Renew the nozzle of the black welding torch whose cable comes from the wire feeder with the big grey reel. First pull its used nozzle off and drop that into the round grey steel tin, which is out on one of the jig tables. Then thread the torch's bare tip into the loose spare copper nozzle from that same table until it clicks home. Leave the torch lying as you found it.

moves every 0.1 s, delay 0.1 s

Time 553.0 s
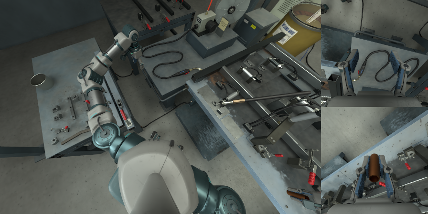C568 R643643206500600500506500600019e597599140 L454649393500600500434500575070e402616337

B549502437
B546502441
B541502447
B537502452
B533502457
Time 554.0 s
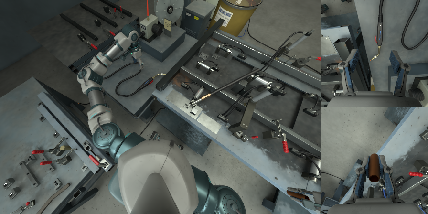C568 R642643206500600500506500600019e596599140 L453649393499600500434500575070e402616338

hold
hold
R496498502 L498499499
R485499518501502503500 L497506500
R474501536503504507500 L496513502500499500500
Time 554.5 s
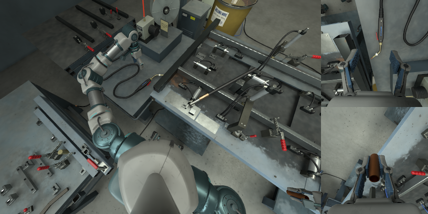C568 R641643208500600500507500600019e598599142 L453649394500600500434500575070e401617338

R468501544503504509500 L494517503
R466501545504504509500 L494517503
R466501544504504509500 L494516502
R466501545504505509500 L494515501500499499500
R466501545504505509500 L494515502
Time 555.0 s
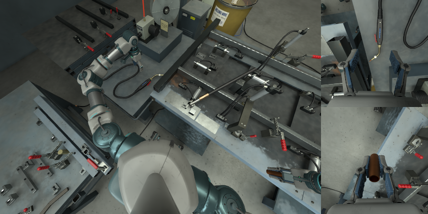C568 R622645234483598507516496599019e611602153 L450660395500600500433500574070e399620336

R467500545504504509500 L494516502500499500500
R466501545505504510500 L494516502
R466501545505505510500 L494516502501499500500
R467501544504505509500 L494515501
R467500544504505509500 L494515501
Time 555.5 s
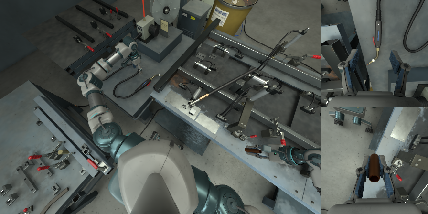C568 R606646256468594514524494597019e623609170 L448668396500600500431500573070e397623334

R467500545504505509500 L494516502500499500500
R467501545504505509500e515513542 L494516502
R467501545505505509500e511513542 L495516501
R468500545505505508500e509514541 L495515501
R467500544505505509500 L495515501500499499500
